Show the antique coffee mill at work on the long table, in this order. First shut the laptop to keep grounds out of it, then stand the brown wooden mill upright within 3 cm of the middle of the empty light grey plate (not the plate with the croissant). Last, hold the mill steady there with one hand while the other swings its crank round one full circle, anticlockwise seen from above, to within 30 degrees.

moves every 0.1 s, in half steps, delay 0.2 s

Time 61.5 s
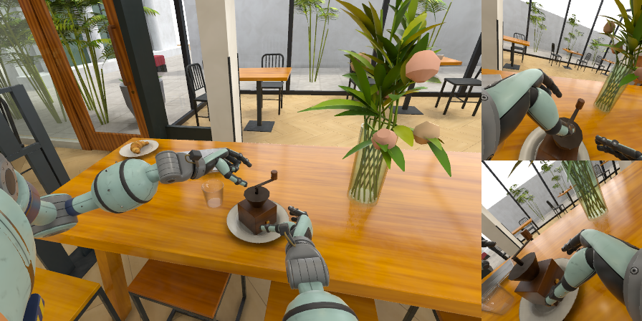C530 R523615369447541574581500558096t515492624i521603625m504605626r487603622e522597235 L495594394580560497480521404046t515495624i515411626m506456574r490460566e369596355

R518454465 L476522493t500511499i500490499
R512464471 Lt500508498i500493498
R507476484
hold
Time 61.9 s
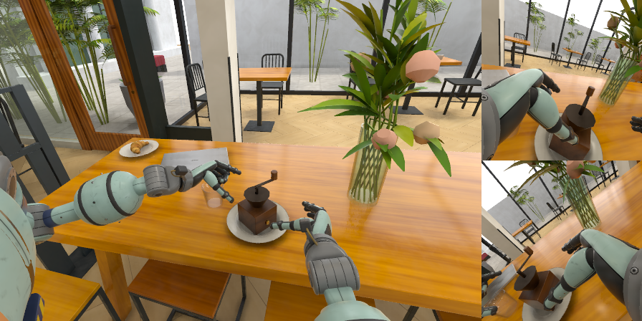C530 R529605361446541574581500559096t515488623i521603625m504606625r487607621e528594228 L489601392580560497480521404067t515509624i515397625m506456574r490460566e364597349

hold
hold
hold
hold
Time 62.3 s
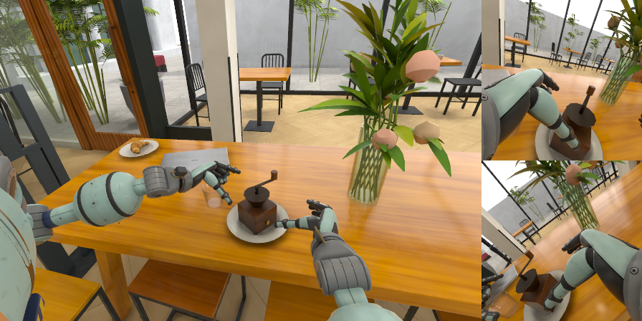C530 R530603360446541574581500559096t515488623i521603625m504606625r487607621e529593227 L489601392580560497480521404072t515512623i515394623m506456574r490460566e365597349

hold
R494500498
hold
R494500498
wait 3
Li501500500m500500506r500501502
Li503500500m499494525r500503517
Li505500501m498469545r498483545
Li505500500m499445542r497450553
